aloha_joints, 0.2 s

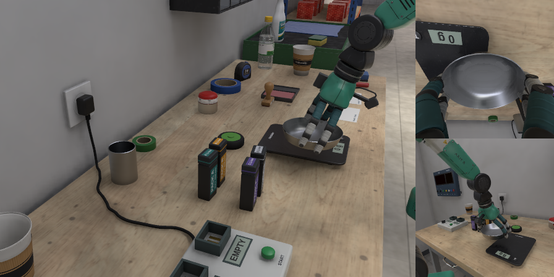R joints 55 2 134 13 26 -117, 292 -289 86, 27 -21 -94, 63 78 0, 126, tips 19 -72 146, 18 70 147, -18 71 147, -18 -74 146. Torso joints 735. Camera 851 391 484, -35 -82 -44, -92 38 1
[0.959, 0.039, 2.332, 0.226, 0.447, -2.034, 1.00, 0.019, -0.072, 0.146, 0.018, 0.070, 0.147, -0.018, 0.071, 0.147, -0.018, -0.074, 0.146, 0.735]

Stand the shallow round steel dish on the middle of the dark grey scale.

[0.999, 0.080, 2.276, 0.103, 0.442, -1.799, 0.88, 0.018, -0.061, 0.149, 0.018, 0.053, 0.152, -0.018, 0.045, 0.152, -0.018, -0.046, 0.153, 0.735]
